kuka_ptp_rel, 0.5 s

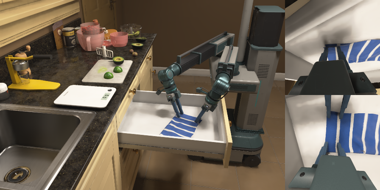R joints -62 187 203 24 -93 -97, 332 560 645, -38 14 -92, 34 94 0, 30. L joints 79 32 35 24 -93 82, 231 597 645, 38 -14 -92, 34 94 0, 30. Torso joints 373. Camera 289 1776 1420, 18 -86 -48, -98 -19 -3

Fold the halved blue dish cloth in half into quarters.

R: PTP_REL {A1 -0.48, A2 3.5, A3 3.5, A4 -1.19, A5 0.23, A6 0.41}
R: GRIP(11.0)
L: PTP_REL {A1 -0.61, A2 3.1, A3 3.1, A4 -0.87, A5 0.36, A6 0.94}
L: GRIP(13.9)
SET_torso({t1 -1.7})
